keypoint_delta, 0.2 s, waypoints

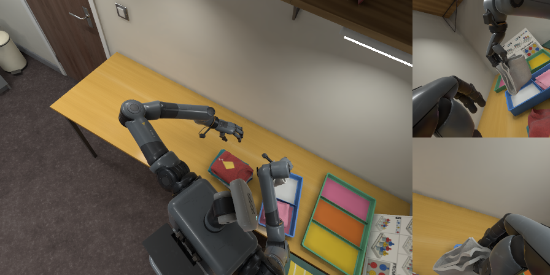R 478 1062 459, -6 99 8, 83 0 56, 2, tips 15 39 122, 24 58 124, 6 59 124, -13 53 121. L 260 1054 610, 46 88 -8, -87 47 15, 59, tips 17 -9 123, 27 -84 125, 6 -85 124, -16 -85 121. Base. Camera 2115, 10 86 50, 99 -11 0

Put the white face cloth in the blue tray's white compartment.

R507511507489499506484501497t507533482i498479490m500489495r500500500 L500500500496502501503498500t500500500i500500500m500500500r500500500 B500500500
